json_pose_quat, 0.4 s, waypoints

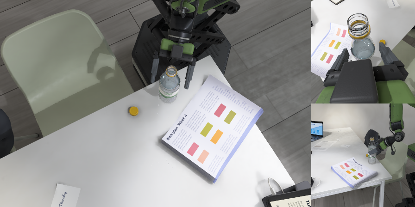R 309 340 858, 54 63 -55, 79 -61 7, 94. Camera 515 605 1671, -16 -26 -95, -88 47 1
{"arm": {"position": [0.309, 0.340, 0.858], "rotation": [0.180, -0.783, -0.404, -0.437], "gripper": 0.094}}

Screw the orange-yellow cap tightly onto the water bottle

{"arm": {"position": [0.302, 0.313, 0.910], "rotation": [0.045, -0.707, -0.612, -0.351]}}
